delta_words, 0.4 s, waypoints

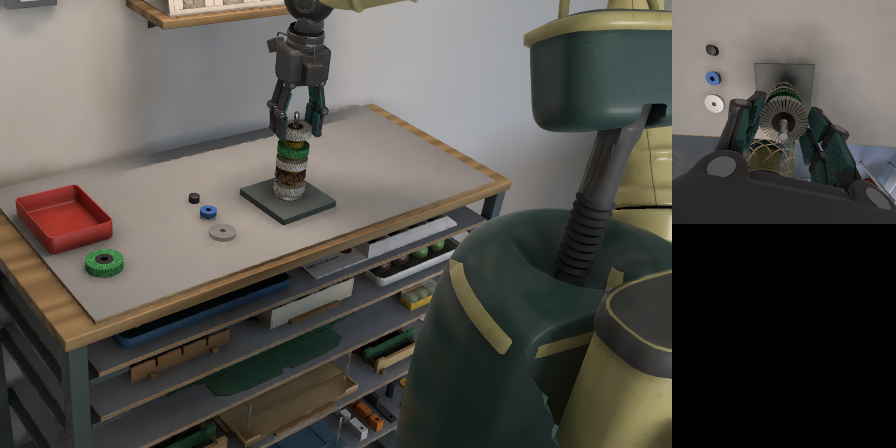R 2 589 1292, 0 100 0, 89 0 46, 56. Camera 756, 7 52 85, 99 -12 0

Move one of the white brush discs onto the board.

R up 60 away 2 tipaway 0 close 6
